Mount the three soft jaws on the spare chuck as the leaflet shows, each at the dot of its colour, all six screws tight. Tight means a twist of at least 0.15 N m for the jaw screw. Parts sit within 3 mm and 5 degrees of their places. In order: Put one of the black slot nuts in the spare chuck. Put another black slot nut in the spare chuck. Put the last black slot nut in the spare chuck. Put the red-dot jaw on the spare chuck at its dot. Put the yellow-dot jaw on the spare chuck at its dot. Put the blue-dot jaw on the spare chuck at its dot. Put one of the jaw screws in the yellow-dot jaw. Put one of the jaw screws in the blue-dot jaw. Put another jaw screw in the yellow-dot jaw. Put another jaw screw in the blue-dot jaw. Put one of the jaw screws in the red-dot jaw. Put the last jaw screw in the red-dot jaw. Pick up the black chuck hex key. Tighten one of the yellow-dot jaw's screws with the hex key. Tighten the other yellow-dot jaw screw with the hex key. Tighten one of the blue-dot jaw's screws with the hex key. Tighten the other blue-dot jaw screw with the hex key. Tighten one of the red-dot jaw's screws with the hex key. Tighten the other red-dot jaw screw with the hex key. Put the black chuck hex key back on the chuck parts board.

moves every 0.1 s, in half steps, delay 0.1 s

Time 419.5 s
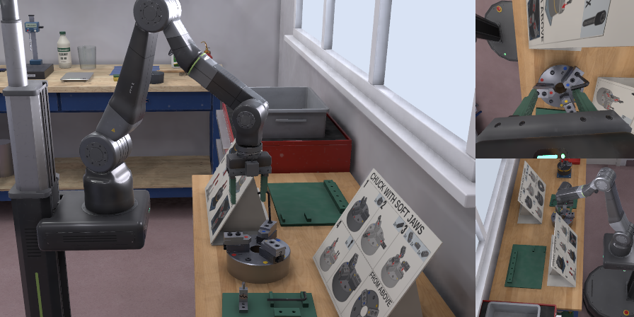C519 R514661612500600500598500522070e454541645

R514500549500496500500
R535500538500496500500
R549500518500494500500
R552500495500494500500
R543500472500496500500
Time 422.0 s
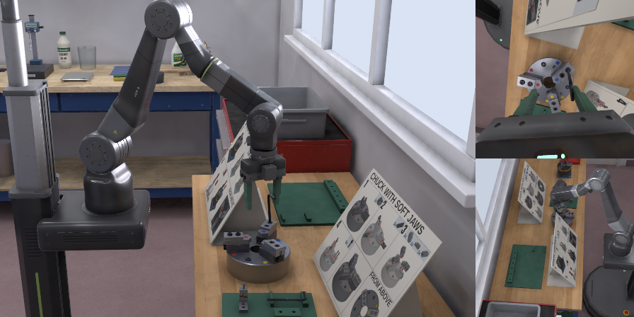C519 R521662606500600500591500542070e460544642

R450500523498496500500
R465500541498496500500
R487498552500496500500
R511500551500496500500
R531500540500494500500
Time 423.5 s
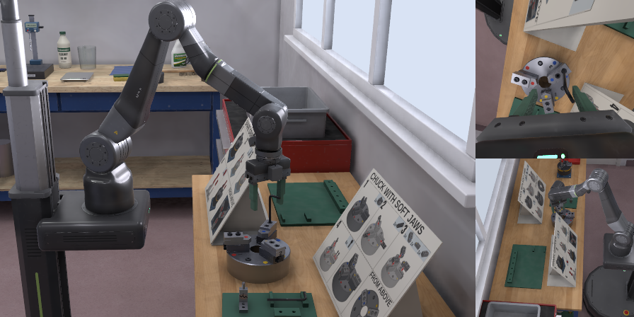C519 R527663607500600501587500549070e464546643

R500498502
R510498515
R518498528
R518496542
R512496543
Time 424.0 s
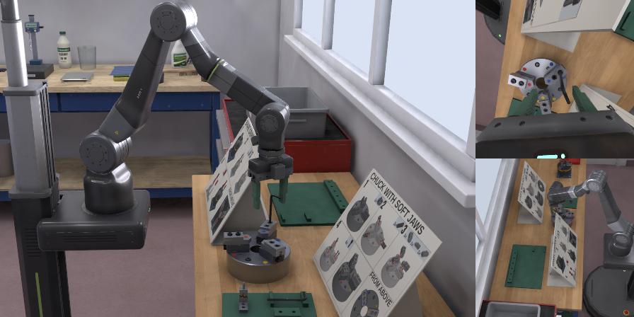C519 R530663611500600500587500549070e465546644

R503498526
hold
hold
hold
hold
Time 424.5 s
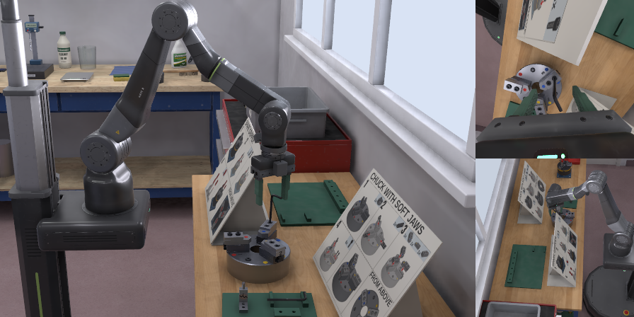C519 R531662615500600500587500549070e465546646

R496498501500500500460
R496498501500500500460
R498500500500500500460
R498500500500500500460
R498498500500500498466
hold
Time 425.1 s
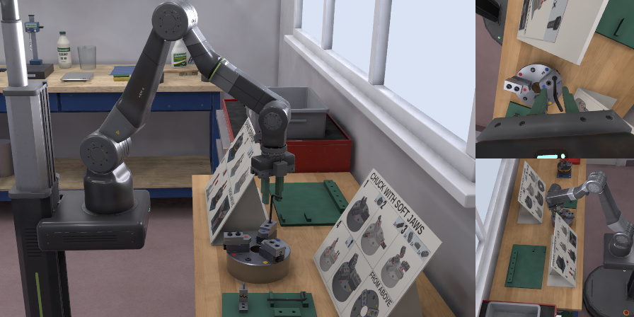C519 R531663615500600500587500549030e465546646

hold
hold
hold
hold
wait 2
R496500501498518500500
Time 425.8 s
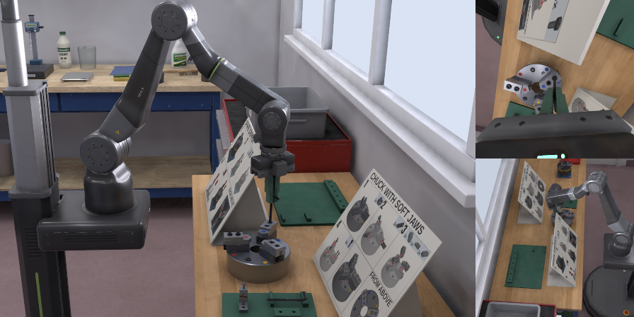C519 R531662615501600500587499549006e465546646

R494500501500554500500
R492500499500582500500
R492500499500592500500
R492500501500586502500
R494500501500572500500
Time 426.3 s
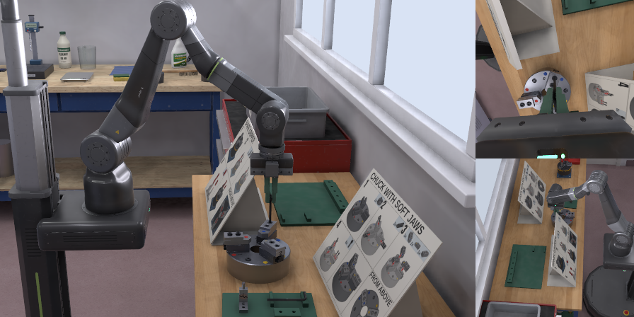C519 R530662615500600500599500483006e465546646

R494500501500554500500
R494498501500540500500
R496498501500526500500
R498498500500514498500
hold
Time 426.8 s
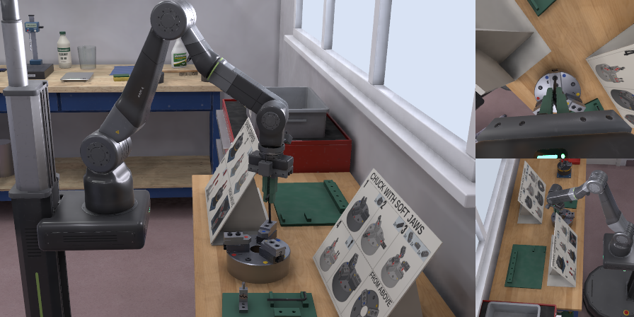C519 R529662615499600500588500453007e464546646

hold
R500498500498470500500
R502498502494444501500
R501498504492458501500
R499498506492486501500
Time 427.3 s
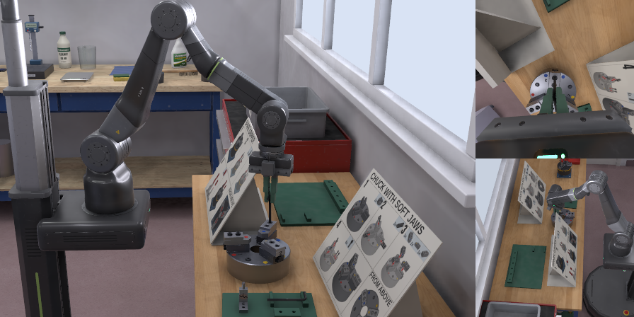C519 R530662615500600497597500476006e464546647

R499496506494498501500
R499494504
R498488502
R498482502
R496480502
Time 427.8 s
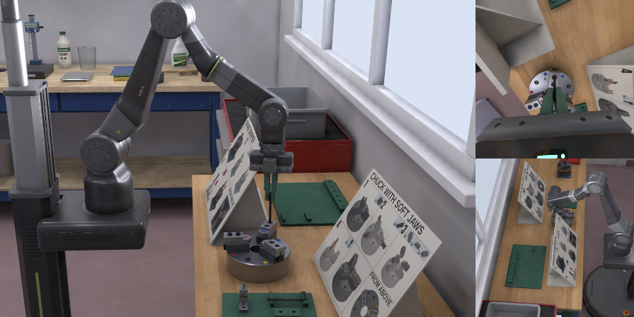C519 R530660616499600493598499478006e463545649

R496480499
R482478486504500499500
R464476472508502499500
R441482453514504496500
R426492441520504495500
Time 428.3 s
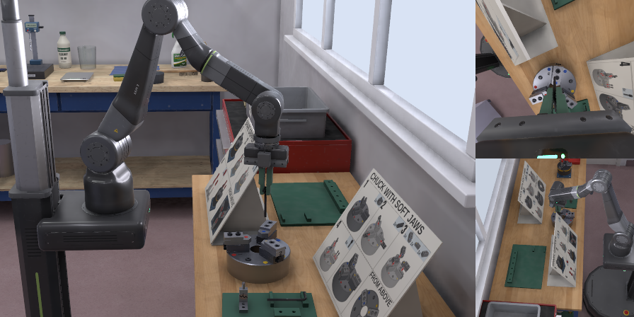C519 R525655612500600497597499477006e459543647

R421502434522506495500
R423508437520506497500
R439516453514504498500
R462522473508502499500
R482516488504500499500
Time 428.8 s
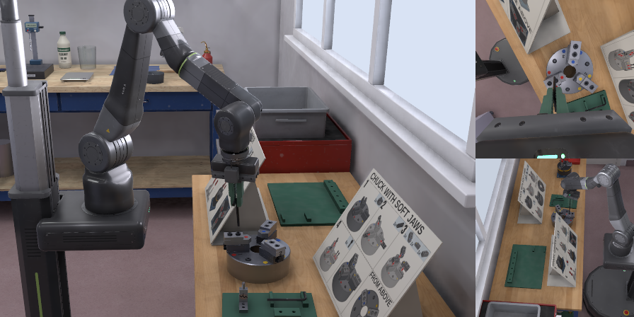C519 R506658597505599514596500473006e450541637

hold
hold
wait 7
R505502495
R511504491
R509506493
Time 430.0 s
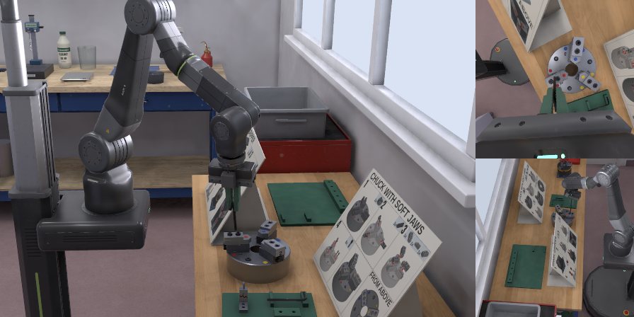C519 R506659595505599515596500473006e451541635

R502504498498500500500
R498502502
R498502502
R498502500
R498502498
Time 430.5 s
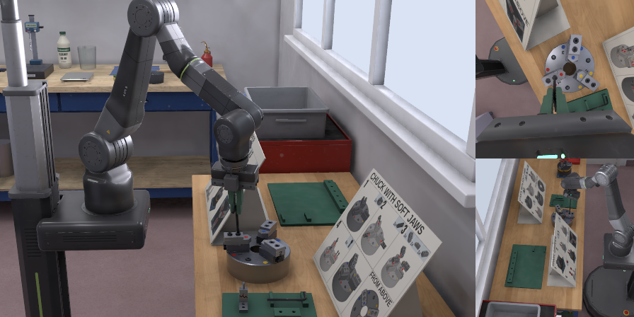C519 R507661594504599515596500473006e453542634

R498502498
R498500498
R498498500496494501500
R501498504492492501500
R499498510486506504500
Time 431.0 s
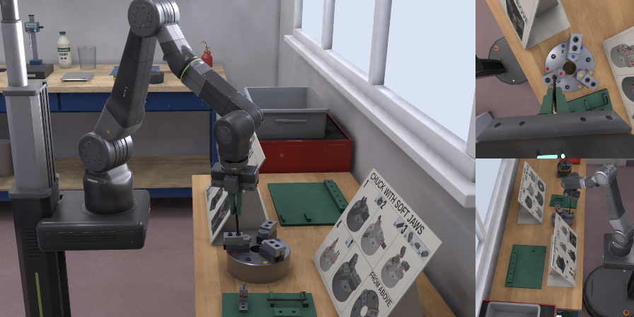C519 R507661594504599514597500476006e453542635

R498498512485516506500
R500498512482492504500
R503498510484470502500
R501500508488502504500
R499500508490544503500
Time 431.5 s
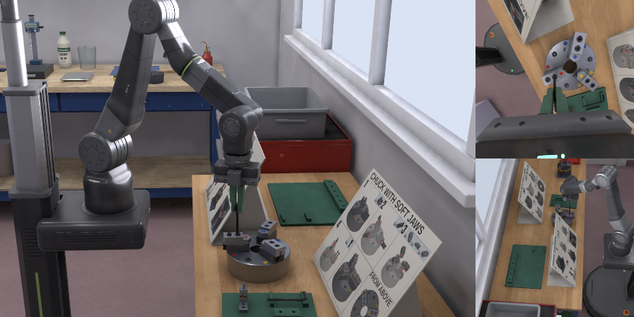C519 R508661596500600500598500481006e453541640

R499500508490526501500
R501500508492488501500
R501500504496480501500
hold
R498500502
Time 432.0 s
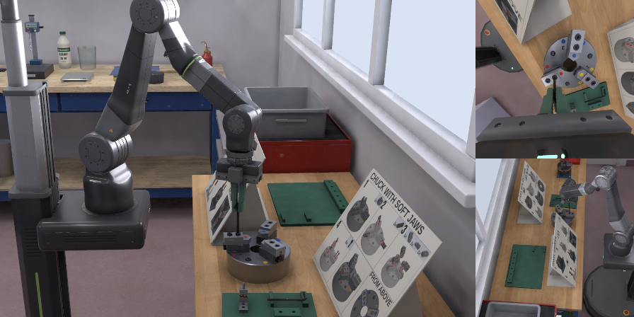C519 R508661597498600493596500473006e453541641

hold
hold
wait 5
R500500502500500500540
R500500502500500500540
R498500502500500500540
